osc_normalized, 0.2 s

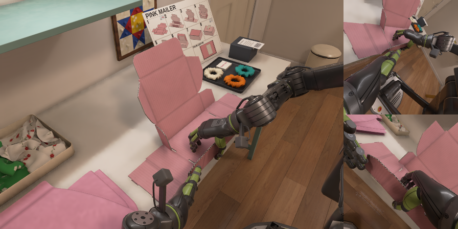R 390 65 15, 6 2 -100, 95 30 6, 57, tips 15 13 125, 21 84 125, 4 85 125, -12 78 122, -28 80 109. L 254 216 87, -65 -72 -26, -74 52 42, 30, tips 55 -104 75, 27 -143 97, 5 -153 102, -18 -145 97, -40 -123 85. Base. Camera 135 528 596, 50 -58 -64, -76 -65 0

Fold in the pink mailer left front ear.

[0.000, 0.000, 0.000, 0.000, 0.000, 0.000, -0.15, 0.000, 0.000, 0.000, 0.000, 0.000, 0.000, 0.000, 0.000, 0.000, 0.000, 0.000, 0.000, 0.000, 0.000, 0.000, 0.046, -0.018, -0.010, -0.003, -0.001, -0.009, 0.39, 0.000, 0.000, 0.000, 0.000, 0.000, 0.000, 0.000, 0.000, 0.000, 0.000, 0.000, 0.000, 0.000, 0.000, 0.000, 0.000, 0.000, 0.000]
